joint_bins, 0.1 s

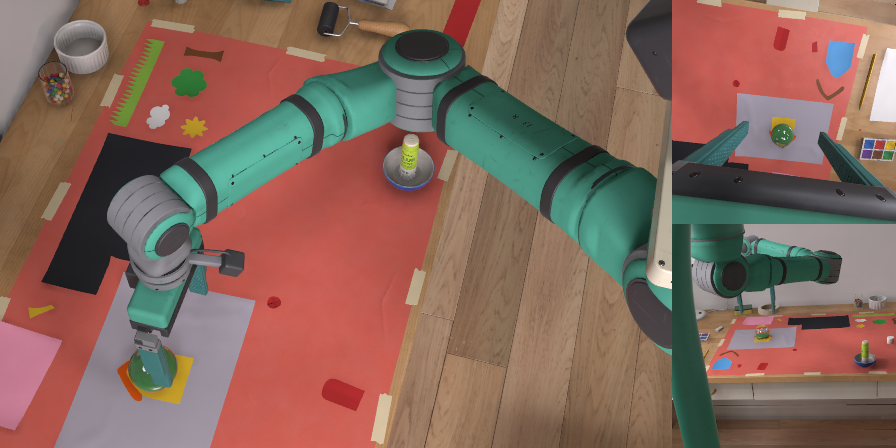R joints 44 77 -85 103 78 -97 58, 631 39 163, 0 0 -100, 0 100 0, 128. Camera 289 576 1368, 13 -53 -84, -97 -26 1

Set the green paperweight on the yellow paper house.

done
